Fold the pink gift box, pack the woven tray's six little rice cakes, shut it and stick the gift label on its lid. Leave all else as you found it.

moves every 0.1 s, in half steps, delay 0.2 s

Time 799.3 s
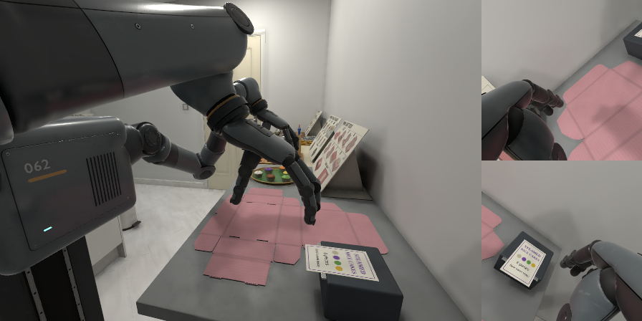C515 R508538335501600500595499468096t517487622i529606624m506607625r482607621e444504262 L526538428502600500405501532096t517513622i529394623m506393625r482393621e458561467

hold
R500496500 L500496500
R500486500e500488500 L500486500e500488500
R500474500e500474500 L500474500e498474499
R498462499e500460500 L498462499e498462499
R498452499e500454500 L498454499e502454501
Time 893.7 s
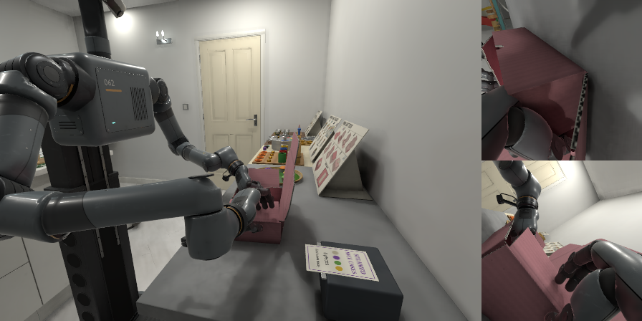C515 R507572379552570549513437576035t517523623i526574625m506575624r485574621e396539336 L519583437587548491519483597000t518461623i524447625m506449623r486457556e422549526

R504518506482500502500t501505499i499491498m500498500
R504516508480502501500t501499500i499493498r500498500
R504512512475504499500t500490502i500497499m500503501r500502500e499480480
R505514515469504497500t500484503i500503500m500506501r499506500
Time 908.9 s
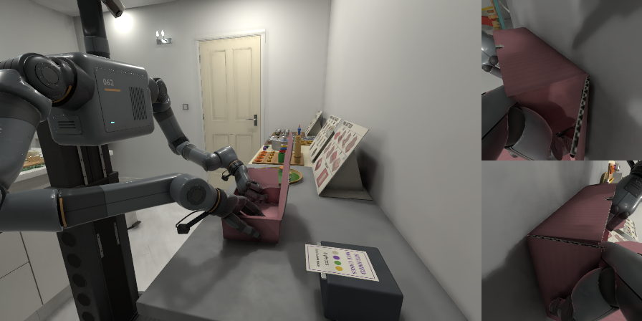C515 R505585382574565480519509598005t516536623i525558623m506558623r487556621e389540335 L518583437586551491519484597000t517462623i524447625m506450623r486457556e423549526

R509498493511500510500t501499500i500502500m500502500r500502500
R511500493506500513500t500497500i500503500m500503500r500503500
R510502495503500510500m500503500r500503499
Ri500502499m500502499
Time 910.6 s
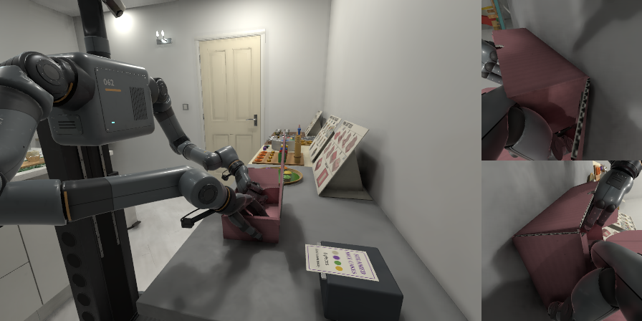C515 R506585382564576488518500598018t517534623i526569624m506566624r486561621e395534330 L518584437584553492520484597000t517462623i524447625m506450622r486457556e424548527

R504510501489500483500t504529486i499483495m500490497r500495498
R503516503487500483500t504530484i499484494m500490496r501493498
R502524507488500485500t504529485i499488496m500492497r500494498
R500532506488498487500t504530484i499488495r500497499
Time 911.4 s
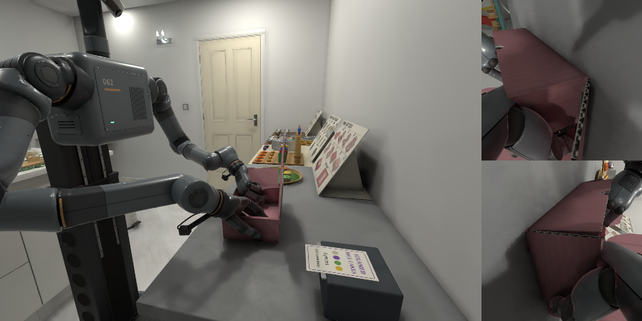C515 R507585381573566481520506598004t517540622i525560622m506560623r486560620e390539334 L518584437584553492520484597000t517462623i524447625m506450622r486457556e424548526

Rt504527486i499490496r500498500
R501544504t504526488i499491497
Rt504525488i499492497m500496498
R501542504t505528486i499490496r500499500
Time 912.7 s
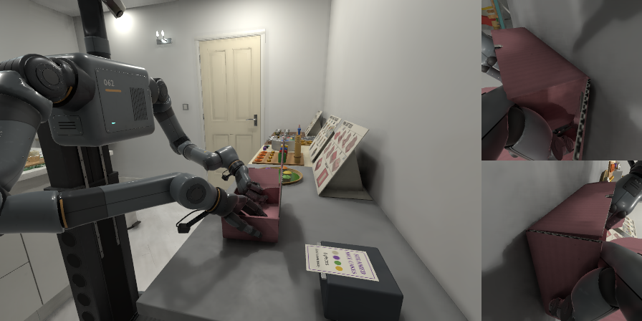C515 R506583381575563479519510598007t517537623i525561623m506560623r486559620e388541336 L518584437584553491520484597000t517462623i524447625m506450622r486457556e424548527

R496434501516500525500t500500499i500502500m500503500r500503500 L509532505501500496500
R497442501515500524500t500491500i501507501m500506501r499508500
R501458503510500519500t500490500 L510530508
R505480504t500492501m500504501r500505501
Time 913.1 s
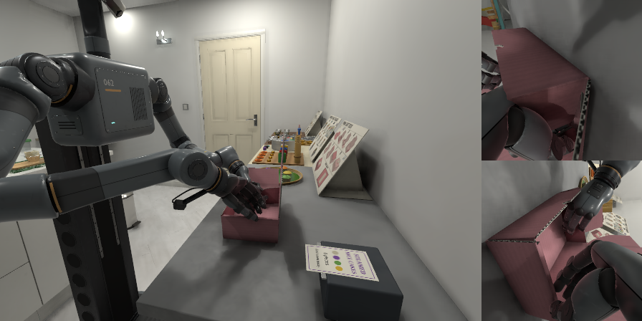C515 R503570382566574486519502598011t516535622i525563623m506562623r486562620e391534329 L518584437584553491520484597000t517462623i524447625m506450622r486457556e424548527

R506496500502500505500i500501501m500502501
hold
hold
Rt501500500
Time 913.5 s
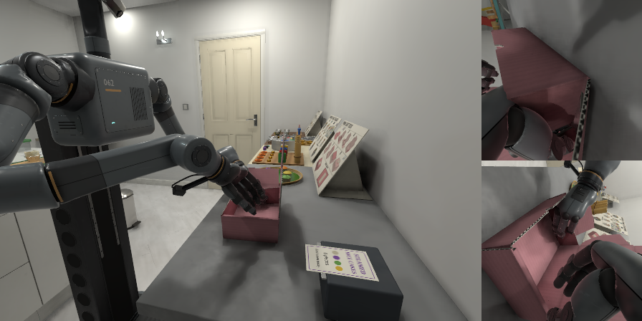C515 R503566382561579489519500598025t516526623i525568624m506567624r486568621e394530326 L518584437584553491520484597000t518462623i524447625m506450622r486457556e424548527

hold
R508506501
R511508500
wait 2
R506504500499500502500i500499500r500499500 L511528506501500498500
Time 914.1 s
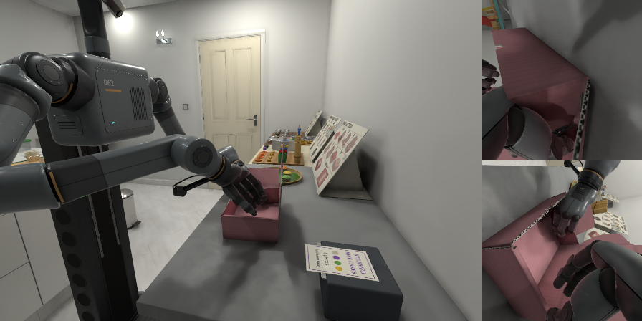C515 R503567382561579489519500598025t517526623i525568625m506568624r486568621e394530326 L518584437584553491520484597000t518462623i524447625m506450622r486457556e424548527

R510504508502500511500t500502500i500498500 L511518506502500505500
R514502514505500523500t500507499i500496499m500498500r500497500 L512504507503500514500t502480492i499512495m500507497
R517502519506500530500t500501500i500499500m500499500 L513496505503500516500t501493498i500504499m500502499
R515502523507500534500t501508498i500495499m500497499r500496500e558494515 L508492503502500513500t500501500i500499500m500499500
R510500525508500537500t500499500i500499500m500498500 L499488502501500515500t500501500
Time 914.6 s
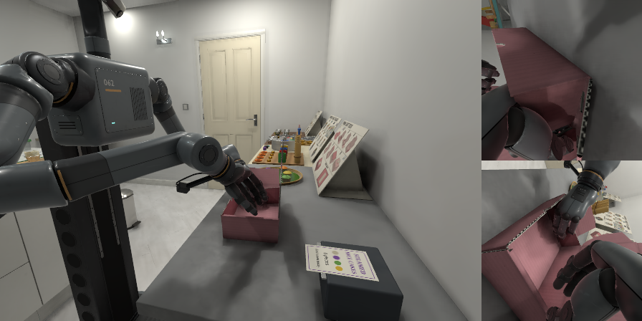C515 R504567384554584490519500598022t517528623i525566624m506567624r486567621e399529327 L518584438581558493521483596000t518462623i524447625m506450622r486457556e427547528

R510500525508500537500t500502500i500499500m500499500r500497500 L496474501500498517500t500499500i500501500m500501500
R510502525506500536500t501511497i500494498m500496499r500498500 L494452500500496523500t500499500i500500499m500500499e530486505
R512504526506500536500t499501501i500497500m500496500r500496500 L493434502497494531500t500501499i500498499m500498499e537480505
R512510526509502535500t499499502i500498501 L496422505494494534500t500507499i501490500m500490500r500501503e544472507
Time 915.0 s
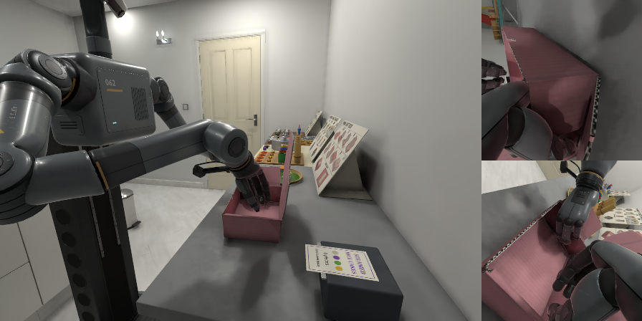C515 R506567389530595495519500598016t517531623i525563624m506565624r486563621e412528330 L519581438574566493522485596001t518464624i524445625m506448623r486457556e433544530

R512520526507502532500t499497502m500497501r500497500 L499418508492496535500t500503499i500495500m500493501r500501505e546470508
R512546521505500523500t500501500m500499500 L503414510485498535500t499507500i501493500m500490502r500502506
R509570516t501512496i499494498m500496499 L506416513481500534500t499503501m500494502r500502506
R505570508501500503500t500501500i500498500m500498500 L510434531478502530500t500503500i501495500m500495501r500501505
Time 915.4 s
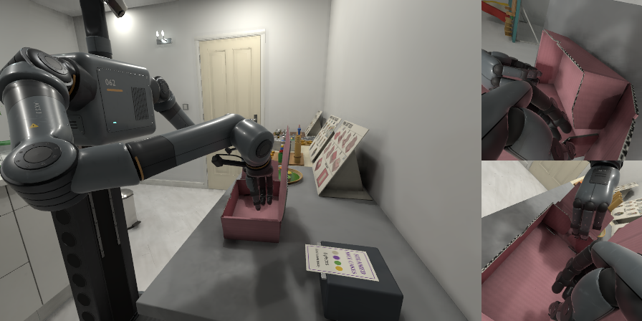C515 R508569395505600500520499598011t517533624i525560625m506561624r486559621e424526337 L517566439557582493521494598012t518469623i525439625m506441623r487458559e441539531

R504554501t500504499i500497499m500499500 L514454554479502529500t500502500i500496500m500497500r500500504
R502538501t501509497i500494498m500497499 L517486583480502525500t500503500i500496500m500497500
R501530503t500498500i500500501m500499500 L520512603482502521500m500497500r500500501e467496526
R502526501t500502500i500499500m500499500 L525526609478500513500t500504500i500496500m500496500
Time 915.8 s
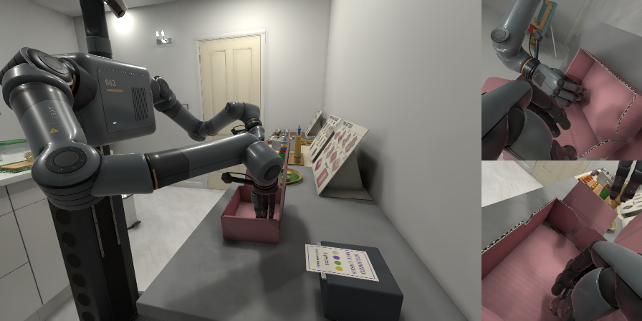C515 R509582397500600501519499598003t517539622i524557624m506558624r486558621e427529342 L518552445538590480521512597022t517472623i525434624m506434624r487460565e445533535

R499524502t500493503i500503501m500502501 L529530602474498508500
R499520497t500495502 L531536592470496500500t500504500i500496500m500496500
Rt500494502i500505502 L532542577468496495500
Rt500492502i500505502 L525552549470496495500t500503500i500497500m500497500
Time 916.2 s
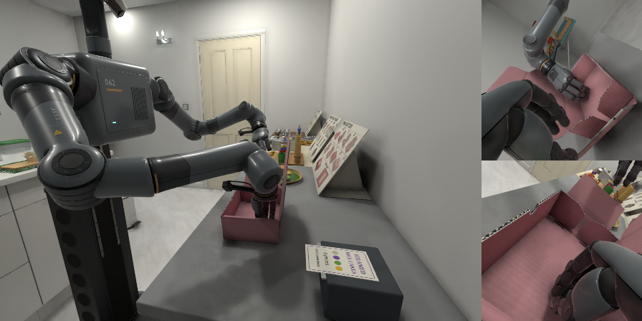C515 R510586397501600501519499598000t517541622i524554623m506556624r486558621e427530344 L523555467529589465520530593030t517476623i526430624m506430624r487460566e438533539

Rt500491502i501506502m500502501 L515558518475496499500t500503500
Rt499491503i501507502 L506562496480498501500
Rt499490503i501508502 L502560484482498502500i500499500m500499500
Rt499489503i501508502 L500552481486500503500
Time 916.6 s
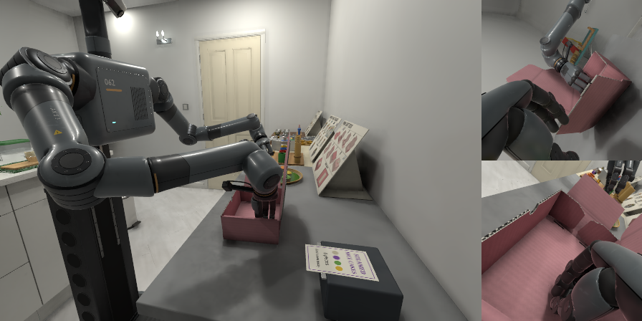C515 R510586397501600501519499598000t517540622i524554624m506557624r486558621e427530344 L527565477532578447518550585037t517480623i526426624m506427624r487460566e433539536

Rt499488503i501508502m500502501 L504542484490500505500
L505524491495500502500
Rt498487503
Rt498486503 L503502499
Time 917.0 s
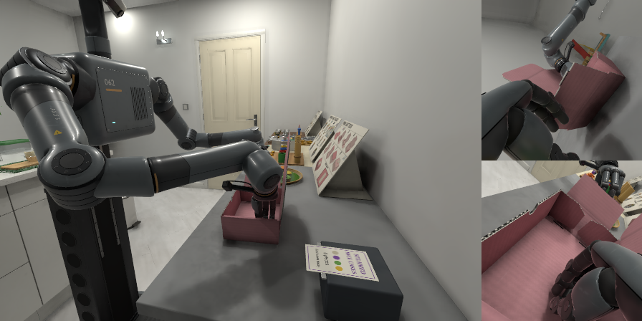C515 R510586398501600501519499598001t518540623i524557624m506558624r486558621e427530344 L527576474531572438517560578039t517481623i526426624m506426624r487460566e433544530

R496522494
Rt498486503
Rt498485503
Ri500505502 L503502497
Rt498485503
Rt498484502i500504502m500499500 L504500495
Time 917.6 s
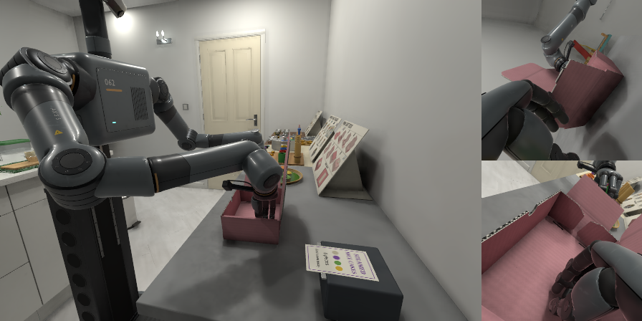C515 R510586398501600501519499598005t517538623i525559625m506559625r486558621e427530344 L527577474531572438517560578039t517481623i526425624m506426624r487460566e433544529

hold
Rt498485502
Ri500504501 L503502499
Rt498490502 L505496504502500501500
Ri500504500 L507484511504500499500
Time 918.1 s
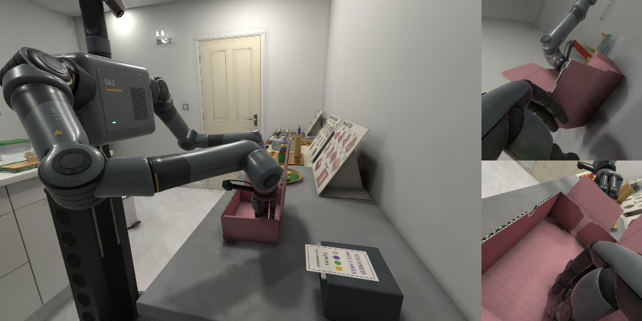C515 R510586398501600501519498598009t517533624i525559626m506558625r486558621e427530344 L527577473531572438517560578039t517481623i526425624m506426624r487460566e433544529

Rt498491501 L515482529511500498500t500498500
L523492555521502495500t501493500i500503500m500503500r500500499
Rt499491501 L523512549518502496500t500499500i500500501m500501500r500500501
Ri500501501 L512538513504500501500t500502500i500500501r500500501
